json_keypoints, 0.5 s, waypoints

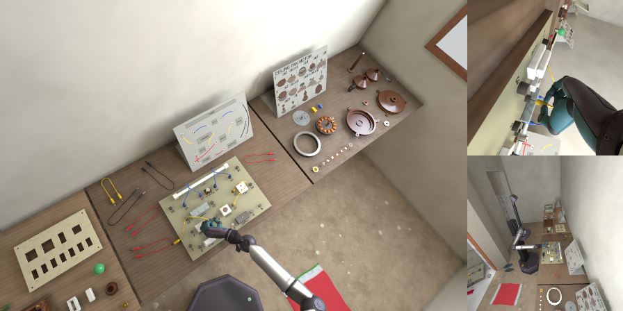R 557 -37 63, 91 13 -39, -11 99 6, 1, tips 18 35 106, 19 56 108, 7 45 63, -10 43 56, -22 41 51. Base. Camera 355 14 1323, 35 -20 -91, -31 -95 9
{"arm": {"points": [447.6, -52.8, 109.9, 558.3, -47.6, 62.8, 555.9, -27.2, 64.0], "thumb": [18.1, 35.0, 106.2], "index": [18.6, 55.7, 107.9], "middle": [6.7, 45.4, 62.8], "ring": [-10.1, 43.1, 56.3], "little": [-21.6, 41.4, 51.4]}, "base": [0.0, 0.0, 0.000]}

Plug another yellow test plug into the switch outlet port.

{"arm": {"points": [448.1, -53.0, 105.1, 558.8, -47.6, 57.8, 556.5, -27.5, 59.1], "thumb": [19.3, 42.4, 103.1], "index": [19.6, 49.7, 104.9], "middle": [6.7, 45.4, 62.7], "ring": [-10.3, 43.2, 56.1], "little": [-21.2, 41.4, 51.5]}, "base": [-0.4, -0.4, 0.000]}
